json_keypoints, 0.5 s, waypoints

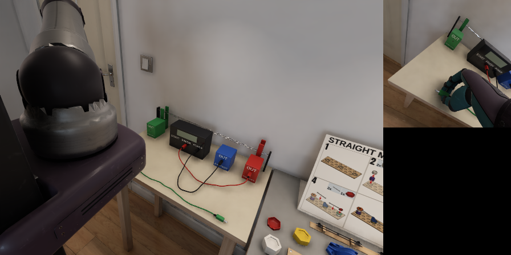R 362 189 17, 1 8 -100, 99 -11 0, 7, tips 14 36 124, 23 57 126, 6 59 125, -10 40 60, -21 40 55. Base. Camera -133 -303 582, 81 32 -49, 42 -90 10
{"arm": {"points": [361.4, 178.6, 136.5, 348.8, 190.1, 16.9, 375.6, 187.3, 16.9], "thumb": [14.2, 35.8, 123.7], "index": [23.1, 56.9, 125.6], "middle": [5.6, 58.5, 124.5], "ring": [-9.7, 40.0, 60.2], "little": [-21.0, 40.1, 54.8]}, "base": [0.0, 0.0, 0.000]}

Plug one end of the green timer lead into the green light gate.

{"arm": {"points": [386.8, 253.0, 181.6, 379.1, 264.0, 61.9, 398.6, 259.5, 61.9], "thumb": [17.8, 59.1, 114.2], "index": [21.7, 44.3, 120.4], "middle": [5.3, 48.9, 120.3], "ring": [-9.7, 41.3, 56.6], "little": [-21.3, 41.5, 51.5]}, "base": [-0.2, -0.3, 0.000]}
